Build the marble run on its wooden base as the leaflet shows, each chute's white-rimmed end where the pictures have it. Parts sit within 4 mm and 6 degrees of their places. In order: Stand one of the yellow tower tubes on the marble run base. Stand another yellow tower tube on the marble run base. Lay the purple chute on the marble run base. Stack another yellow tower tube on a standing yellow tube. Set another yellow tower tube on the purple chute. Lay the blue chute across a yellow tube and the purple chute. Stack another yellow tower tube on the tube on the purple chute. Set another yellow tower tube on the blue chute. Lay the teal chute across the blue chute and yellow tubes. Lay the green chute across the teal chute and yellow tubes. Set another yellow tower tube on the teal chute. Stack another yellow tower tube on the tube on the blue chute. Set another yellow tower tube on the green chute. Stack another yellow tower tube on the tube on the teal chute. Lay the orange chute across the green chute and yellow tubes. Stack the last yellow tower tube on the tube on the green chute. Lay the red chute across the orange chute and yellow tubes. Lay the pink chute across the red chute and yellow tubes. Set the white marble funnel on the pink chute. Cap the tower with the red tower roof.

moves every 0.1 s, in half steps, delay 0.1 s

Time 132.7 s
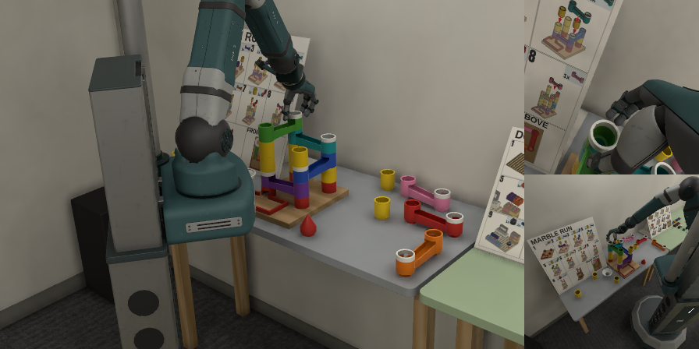C524 R513658716477594525576501566056t515512624i522582625m503582625e479550622

R504478498
R517472496498504502500
R531476493498506502500
R549496491498510502500
R565514493498512500500
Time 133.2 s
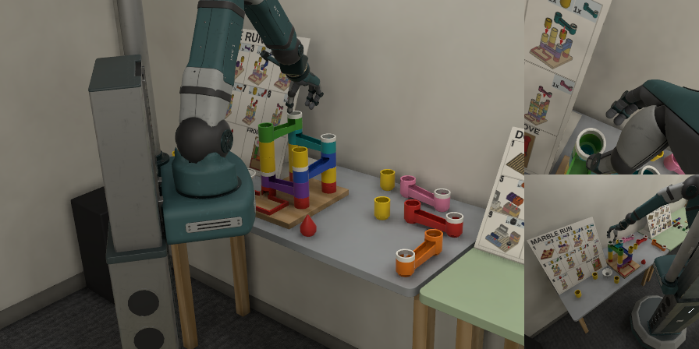C524 R518652715477594524578503563056t515511624i522582625m504582625e478549620

R581530495500514500500i499500500
R593538496500516500500
R595546492500518500500
R594552490502518500500
R592560486502516498500
